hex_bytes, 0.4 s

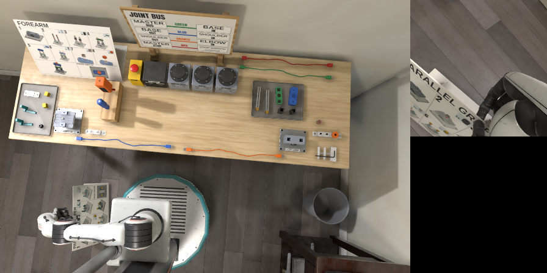R -859 1941 -274, 56 83 8, -82 56 -10, 0, tips 25 58 154, 26 77 157, 9 64 89, -14 61 79, -31 60 72. Base. Camera 2205, 0 99 14, 100 0 0

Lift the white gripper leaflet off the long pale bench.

80480A833800800800FFF800800800800800800800800800800800800800800800800800800
